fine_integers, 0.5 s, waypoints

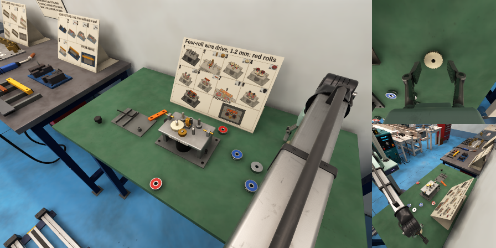R 880 -141 41, 0 0 -100, 0 -100 0, 60. Base. Camera 343 -3 546, 58 37 -72, 52 -85 -2
87974,-14060,4093,31410,-67,-20,6010,0,0,0

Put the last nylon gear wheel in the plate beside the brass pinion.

88007,-13916,2224,31410,-69,-17,6010,-2,-3,0
